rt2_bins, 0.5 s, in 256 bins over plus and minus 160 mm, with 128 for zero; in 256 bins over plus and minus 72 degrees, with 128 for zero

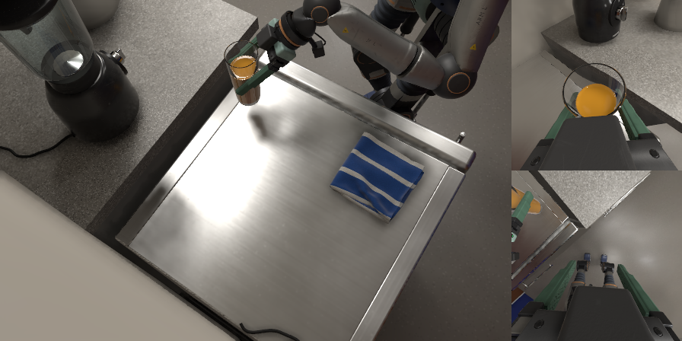R 411 16 256, 0 0 -100, 0 -100 0, 80. L 545 256 117, 75 1 -67, 0 -100 -1, 62. Camera 550 845 941, 0 -41 -91, -98 19 -9

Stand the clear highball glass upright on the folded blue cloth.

0 128 128 128 128 128 128 0 78 196 132 128 128 128 82
